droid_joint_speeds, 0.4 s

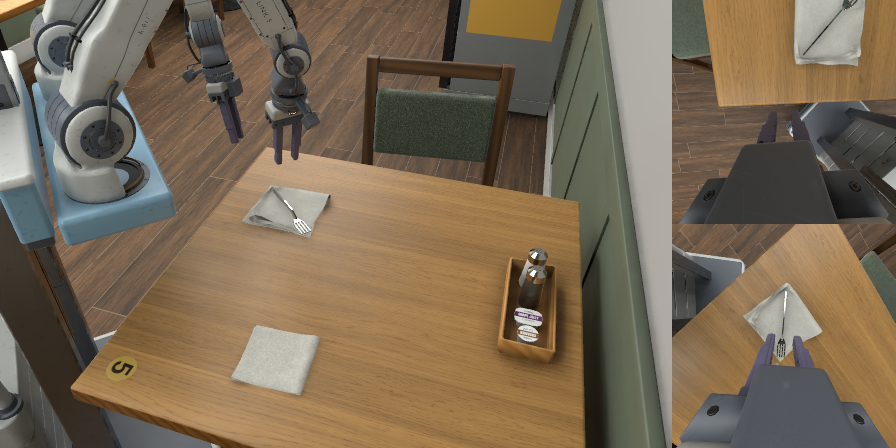R joints -9 29 123 26 28 -105, 632 -77 155, 0 21 -98, 100 2 0, 26. L joints 0 33 138 74 13 -114, 589 133 106, 9 -22 -97, -66 -74 10, 20. Torso joints 717. Camera 269 -1019 778, 35 69 -63, 89 -45 0

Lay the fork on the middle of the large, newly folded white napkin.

done
